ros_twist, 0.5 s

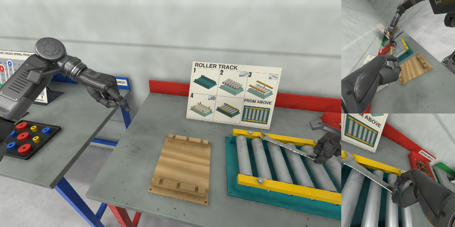R 543 -420 93, 0 0 -100, 91 -42 0, 29, tips 15 25 124, 23 69 125, 6 69 125, -10 40 66, -22 39 59. L 474 289 255, 0 -26 -97, 0 97 -26, 0, tips 32 -78 95, 28 -109 121, 5 -40 64, -10 -38 59, -22 -37 55. Base. Camera 106 18 567, 76 16 -63, 20 -98 -1

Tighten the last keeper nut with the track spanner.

right_twist: {linear: {x: -0.001, y: 0.000, z: -0.017}, angular: {x: 0.00, y: 0.00, z: 0.00}}
right_gripper: {position: 0.029}
right_thumb: {thumb_x: 0.000, thumb_y: 0.000, thumb_z: 0.000}
right_index: {index_x: 0.000, index_y: 0.000, index_z: 0.000}
right_middle: {middle_x: 0.000, middle_y: 0.000, middle_z: 0.000}
right_ring: {ring_x: 0.000, ring_y: 0.000, ring_z: 0.000}
right_little: {little_x: 0.000, little_y: 0.000, little_z: 0.000}
left_twist: {linear: {x: 0.000, y: 0.000, z: 0.000}, angular: {x: 0.00, y: 0.00, z: 0.00}}
left_gripper: {position: 0.000}
left_thumb: {thumb_x: 0.000, thumb_y: 0.000, thumb_z: 0.000}
left_index: {index_x: 0.000, index_y: 0.000, index_z: 0.000}
left_middle: {middle_x: 0.000, middle_y: 0.000, middle_z: 0.000}
left_ring: {ring_x: 0.000, ring_y: 0.000, ring_z: 0.000}
left_little: {little_x: 0.000, little_y: 0.000, little_z: 0.000}
cmd_vel: {linear: {x: 0.000, y: 0.000}, angular: {z: 0.000}}
